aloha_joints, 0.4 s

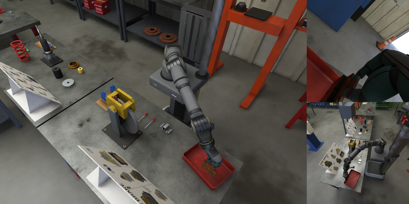R joints -34 65 34 46 -15 42 -28, 441 517 158, 0 0 -100, 22 97 0, 7, tips 13 26 104, 13 54 105, 6 38 53. Torso joints 530. Base. Camera 904 569 987, -51 -44 -74, -65 76 0
[-0.595, 1.139, 0.597, 0.800, -0.259, 0.724, -0.482, 0.09, 0.013, 0.026, 0.104, 0.013, 0.054, 0.105, 0.006, 0.038, 0.053, 0.530, 0.000, 0.000, 0.000]

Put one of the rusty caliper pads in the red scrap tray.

[-0.580, 1.217, 0.604, 0.832, -0.262, 0.634, -0.546, 0.00, 0.017, 0.056, 0.089, 0.019, 0.022, 0.089, 0.006, 0.038, 0.053, 0.530, 0.000, 0.000, 0.000]
